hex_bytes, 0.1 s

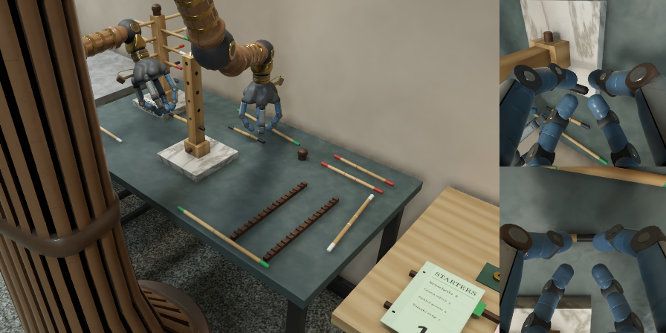R 43 833 1475, 0 100 0, 6 0 -100, 40, tips 0 -30 179, 30 0 179, 0 30 179, -30 0 179. L -291 745 1443, 40 84 -36, -92 38 -13, 25, tips 0 22 179, 22 0 179, 0 -22 179, -23 0 179. Camera 1657, 0 56 83, 100 -1 0

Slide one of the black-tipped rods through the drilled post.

800800800800800800CAF80080080080080080080080080080080080081180D80E84084B7F8DEA800800800800800800800800800800800800
